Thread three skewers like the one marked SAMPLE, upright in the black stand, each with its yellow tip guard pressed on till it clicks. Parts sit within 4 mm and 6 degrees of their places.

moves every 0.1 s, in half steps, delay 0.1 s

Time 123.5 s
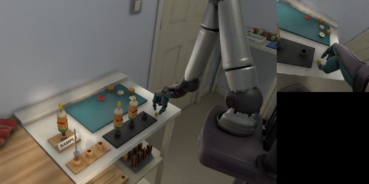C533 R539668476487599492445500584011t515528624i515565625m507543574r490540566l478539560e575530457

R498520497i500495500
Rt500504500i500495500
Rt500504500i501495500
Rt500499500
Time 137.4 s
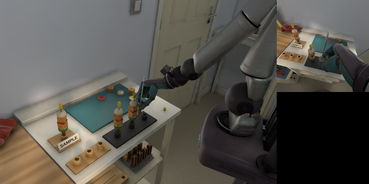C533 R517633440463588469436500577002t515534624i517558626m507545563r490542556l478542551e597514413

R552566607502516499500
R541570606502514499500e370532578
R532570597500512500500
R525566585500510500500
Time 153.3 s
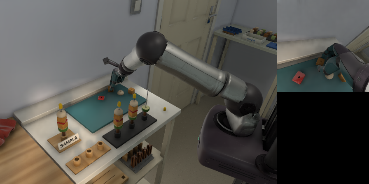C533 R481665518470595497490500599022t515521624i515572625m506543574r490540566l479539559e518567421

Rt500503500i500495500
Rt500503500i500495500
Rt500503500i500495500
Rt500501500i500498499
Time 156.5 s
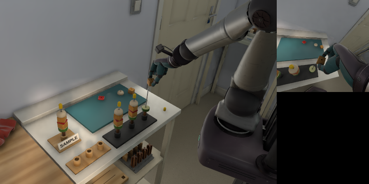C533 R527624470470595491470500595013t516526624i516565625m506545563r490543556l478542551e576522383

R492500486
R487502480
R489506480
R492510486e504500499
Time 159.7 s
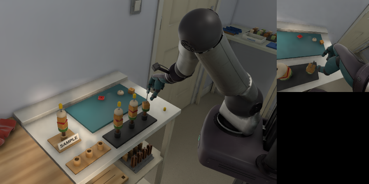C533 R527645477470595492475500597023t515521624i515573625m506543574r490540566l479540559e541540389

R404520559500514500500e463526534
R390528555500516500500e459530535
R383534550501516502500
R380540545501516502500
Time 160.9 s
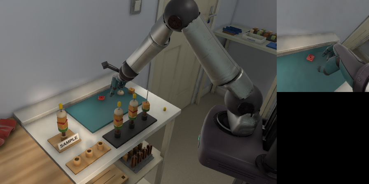C533 R482658497469595498494500600023t515521624i515573625m506543574r490540566l479540559e536541426

R437526514
R453520512500506500500
R475510504
hold
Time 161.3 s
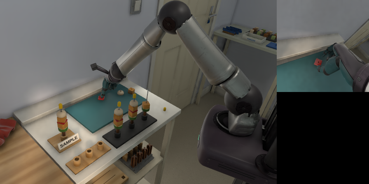C533 R471663499470595500498500600023t515521624i515573625m506543574r490540566l479540559e534546435

R500500500
hold
hold
R501506502
R501514502498498501500
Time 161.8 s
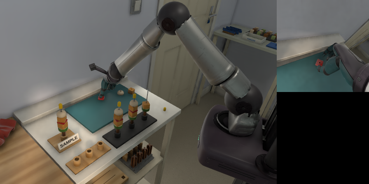C533 R470663499470595500499500600023t515521624i515573625m506543574r490540566l479540559e533547436

R500524500
R500528500
R502524499
R503518500501500502500t500504500i500496500
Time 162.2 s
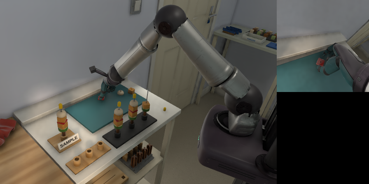C533 R470667499469595499498501600023t515521624i515573625m506543574r490540566l479540559e531549435

hold
R502504499i500496500
R503504500t499503500i499496500
Ri499496500
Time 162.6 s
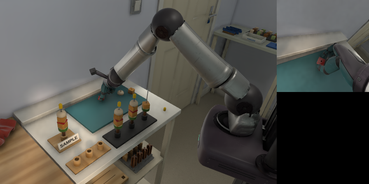C533 R470669499468595499498500600017t515524624i515568625m507543574r490540566l479540559e529551433

Rt500503500i500496500
Rt499504500i500495500
Rt500501500i501498500r500500499
Ri500498499m500500499r500500498l500500499
Rm500500498
Rr500500498l500500499
hold
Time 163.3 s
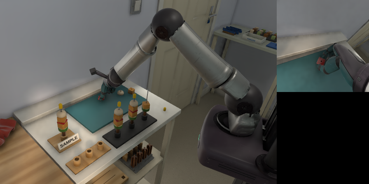C533 R470669499468595499498500600016t516524624i515567625m507543573r490540565l479540558e529552433

R502502499
R502496499
R502488499
R503476500
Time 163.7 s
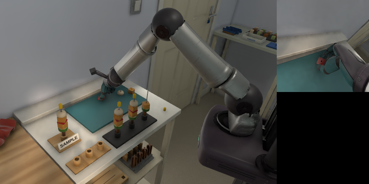C533 R470668499469595499498500600016t516524624i515567625m507543572r490540564l479540558e529551434

R506462501t499502500m500500499l500500499e528470516
R519450495500498500500
R533440487500496500500
R555432479500494500500
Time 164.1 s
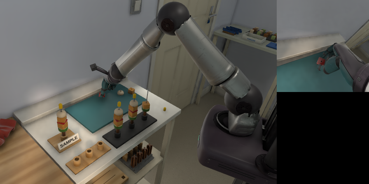C533 R472662499469595499497500600016t515524624i515567625m507543571r490540564l479540557e533547435

R569426471500492500500t501502499
R583422467500490500500
R592420462498490501500e592422465
R600420458498490501500e606422466
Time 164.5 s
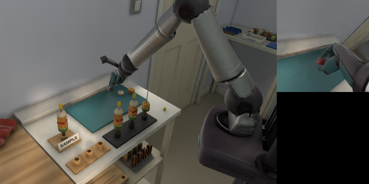C533 R483649494469595498493500600016t515524624i515567625m507543571r490540564l479540557e543535429

R606422456500490500500e620426468
R609426454500488500500e630432468
R611430450500488500500
R611434447499488498500
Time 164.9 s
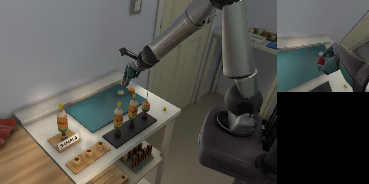C533 R501636486468595496486500599016t515524624i515567625m507543571r490540564l479540557e563522423

R610442445499488498500
R602454444499490498500
R591468448500490500500
R572484455
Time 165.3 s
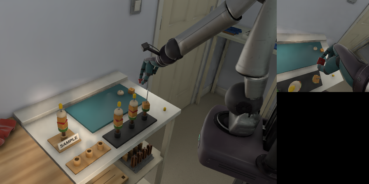C533 R519626477469595494480500598016t515524624i515567625m507543571r490540564l479540557e589515416

R552496466
R529502479499498498500
hold
hold
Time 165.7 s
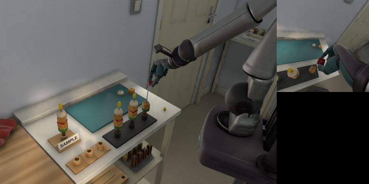C533 R527625471469595493478500597016t515524624i515567625m507543571r490540564l479540557e602514411

hold
hold
R494500492
R488500484
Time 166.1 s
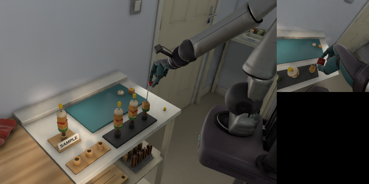C533 R527625471469595493477500597016t515524624i515567625m507543571r490540564l479540557e603514411

R483502478
R481504477
R488510484
R493514491
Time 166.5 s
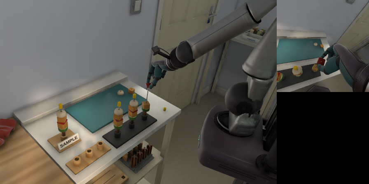C533 R524625467469595493477500597016t515524624i515567625m507543571r490540564l479540557e601514412

R498520497
R500526500
R501542502
R503554500
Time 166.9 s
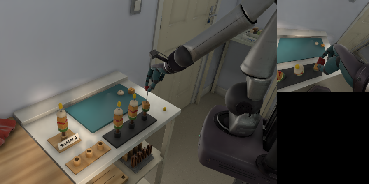C533 R524629466469595493477500597016t515524624i515567625m507543571r490540564l479540557e598514413

R502552499
R502542499
R502534499e466506535
R503530500e479506550
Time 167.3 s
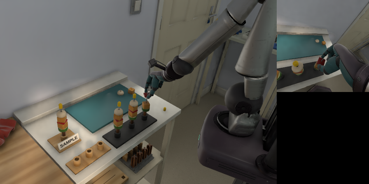C533 R524638466469595493477500597016t515524624i515567625m507543571r490540564l479540557e588515417

R501528502e493508567
R500528500e497510577
R500530500e498516584
R500526500t500501500i500499500e499516572
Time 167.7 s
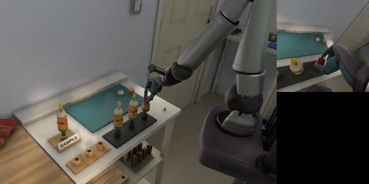C533 R524643466469595493478500597016t515524624i515567625m507543571r490540564l479540557e585516427

R500520500t500499500i500501500e500514554
Rt500497500i500502500
Rt500496500i500504500
R502500499i500505500
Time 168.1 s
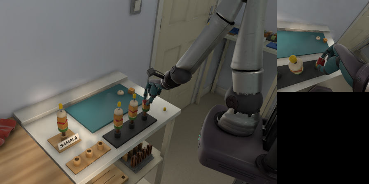C533 R524646466469595493477500597019t515522624i515568625m507543571r490540564l479540557e585518437

Rt500499500i500504500m500500502r500500501l500500501
Rr500500502
Ri500501500m500500502l500500502
R508494504500496500500i500501500
R517486512500490500500t500499500m500500501r500500501
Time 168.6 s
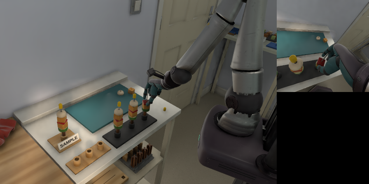C533 R524646466469595493477500597023t515520624i515573625m507543573r490540565l478540558e585519437

R522482528500482500500
R523486545500474500500
R513496564500466500500e569518570
R499508582500460500500e579538611
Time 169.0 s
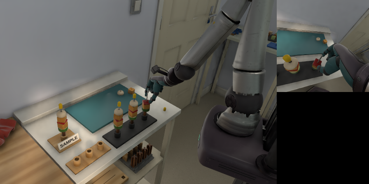C533 R526644470470595490469500595024t515520624i515574625m507543574r490540566l478540559e590518436

R482518596501456502500e579558637
R468526607501454502500e567576641
R458534611501454502500e547588636
R449540612501454502500
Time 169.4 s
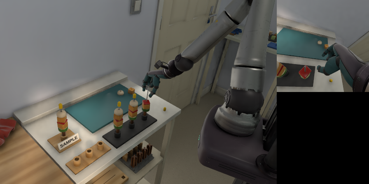C533 R524647485474595483446500584024t515520624i515574625m507543574r490540566l478540559e602526457

R447544609501454502500
R444546603500456500500e466580586
R450544594500460500500e446566567
R453538582501466502500e433554548
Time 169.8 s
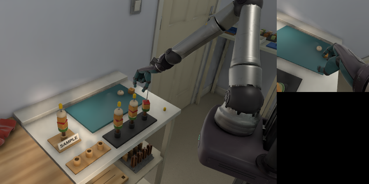C533 R516654504480595476425500566024t515520624i515574625m507543574r490540566l478540559e603541476

R463528563501474502500e439542533
R474518544503482500500e455530521
R484508525503488500500e473518511
Re487508506
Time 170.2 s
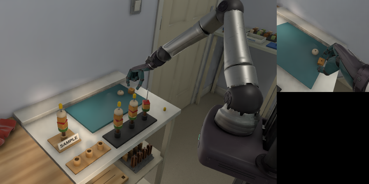C533 R509660516484595473414500552024t515520624i515574625m507543574r490540566l478540559e593549483

R498500501
hold
hold
hold
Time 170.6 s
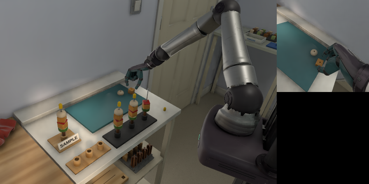C533 R508661518485595473413500549024t515520624i515574625m507543574r490540566l478540559e591550484

hold
R500496497
R499496496
hold
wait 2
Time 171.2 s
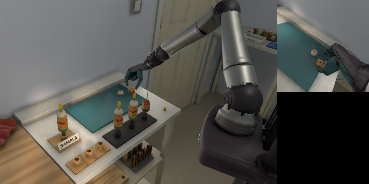C533 R507660517485595473413500549024t515520624i515574625m507543574r490540566l478540559e591550483

R502506499
R502516499
R502530499498498501500e489520512
R500536500t500504500i500496500e483522514
R502534499e483520511
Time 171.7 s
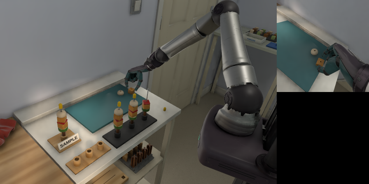C533 R508664518485595473413500549024t515520624i515574625m507543574r490540566l478540559e591551484

R502524499t500504500i500496500
Rt500503500i500496500
R502504499t500503500i500496500
Rt500503500i500496500
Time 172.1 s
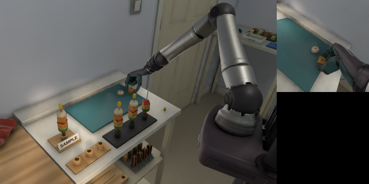C533 R508668518484595472412500548016t515525624i515568625m507543574r490540566l478540559e589554486

Rt500503500i500495500
Rt500499500i500499500
Rt500504499i501495498m500500499r500500499
R502492499t500509498i501491497m500500497r500500497l501500498
R502484499t500511497i501490497
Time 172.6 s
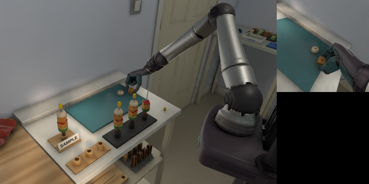C533 R507668518484595473413500548014t515525624i516565625m507543573r490540565l478540559e589554486

R502472499t501511498m500500497r500500497l501500497
R503462495m500500497r500500497
R507448479500504500500m500500497r500500497l500500498
R514438460500508500500m500500497r500500497l500500498
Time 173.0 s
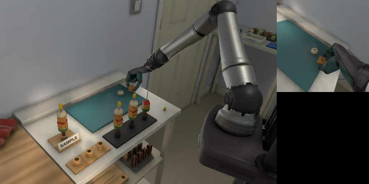C533 R508663518484595473413500549013t515526624i515565625m507543569r490540561l479540556e588551484

R522428438500514500500
R531422424500518500500m500500497r500501497l500501498e538418426
R536416410500522500500e545414413
R538414400500524500500m500500497l500501498e546414397
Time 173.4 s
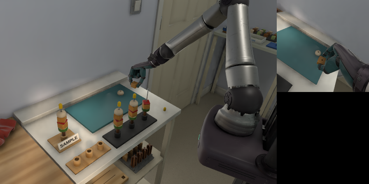C533 R511651507482595474417499556013t515527624i515565625m507543566r490540558l479540553e592540475

R540416396500526500500e540414381
R542420392497526500500m500501499r499501499l500501498e532420364
R542424395497526500500
R540428399497524500500
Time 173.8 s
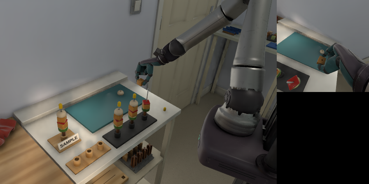C533 R519635488477595478428499570013t515527624i515565625m507544563r490541557l478542551e601522449

R537438409500522500500m500501499r500502499
R530448419500520500500
R522464438500516500500
R516476459
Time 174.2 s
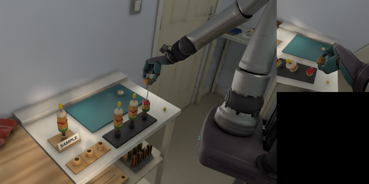C533 R524625474475595481438499578014t515527624i515565625m507545562r490543556l478542551e599514419

R510488477497504500500
hold
hold
hold
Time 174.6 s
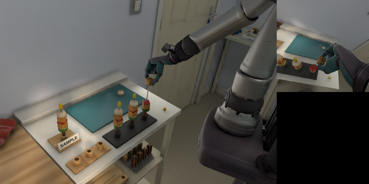C533 R525624471474595481439500580014t515527624i515565625m507545562r490543556l478542551e598514412

R501500502
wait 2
R501500502
R502502503
hold
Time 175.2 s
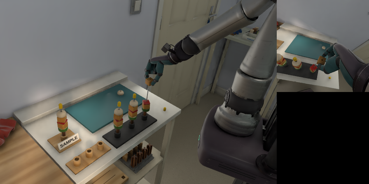C533 R525624471475595481439500579014t515527624i515565625m507545562r490543556l478542551e598514412

hold
hold
hold
R498500491
R496500483
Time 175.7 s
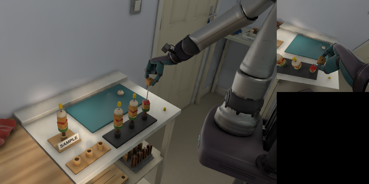C533 R525624471475595481439500579014t515527624i515565625m507545562r490543556l478542551e598514413

R494502477
R494506477
R496510483
R497514490
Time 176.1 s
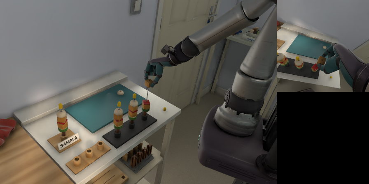C533 R524624468475595481439500580014t515527624i515565625m507545562r490543556l478542551e598514411

R499518496
R499522498
R500528500501500502500
R501532502
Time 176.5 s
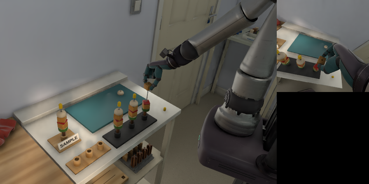C533 R524627466475595481439500579014t515527624i515565625m507545562r490543556l478542551e598514415

R503538500
R503544500
R502554499
R503554500
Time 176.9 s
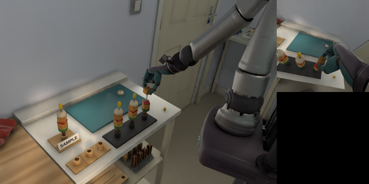C533 R523635466474595481439499579014t515527624i515565625m507545562r490543556l478542551e595515427

R502548503i501492498
R502534503t501505499i501496499
R504520502t500499500i500501500
R503510500t500497500i500502500
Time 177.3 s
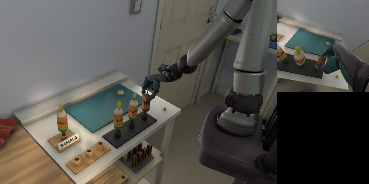C533 R523642466474595481439499579014t515527624i515565625m507545562r490543556l478542551e589517433

Rt500495500i500504500
hold
Ri500503500m500499502r500499502l500499501
R503500500499500498500i500502500m500499507r500498504l500498504
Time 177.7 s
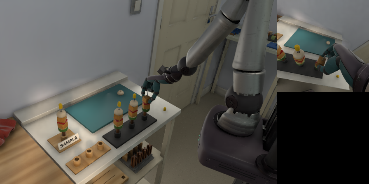C533 R524644467474595481439499579020t515522624i515569625m507545562r490543556l478542551e588517434

Ri500502500m499499508r500497505l501497504
Rm499499507r500499506l501499505
Rt500498500i500502500m500500505
R509498505t500496500i500504500m500500502r500501503l500500503
